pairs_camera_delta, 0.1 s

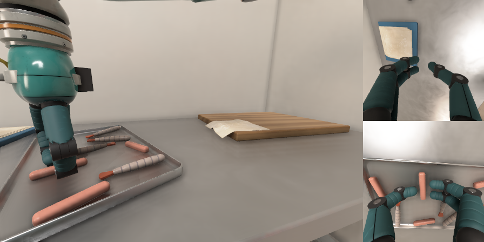R -161 63 195, -1 98 22, -71 -16 69, 22, tips 0 -20 130, 12 19 131, -12 19 130. L -425 -36 165, -9 87 49, 28 49 -82, 17, tips 0 18 145, 12 -17 147, -12 -17 146. Base. Head -18 12. Camera 961, 0 -98 -21

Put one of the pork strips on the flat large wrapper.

R: position x=+0 y=+1 z=+0 rotation rx=-0.2 ry=+0.0 rz=-0.1 grip=-9 thumb thumb_x=+0 thumb_y=+5 thumb_z=+0 index index_x=+0 index_y=-5 index_z=+0 middle middle_x=+0 middle_y=-5 middle_z=+0 | L: position x=+0 y=+0 z=+0 grip=+1 thumb thumb_x=+0 thumb_y=+0 thumb_z=+0 index index_x=+0 index_y=-1 index_z=+0 middle middle_x=+0 middle_y=+0 middle_z=+0 | base forward=+0 left=+0 turn_left=+0.0
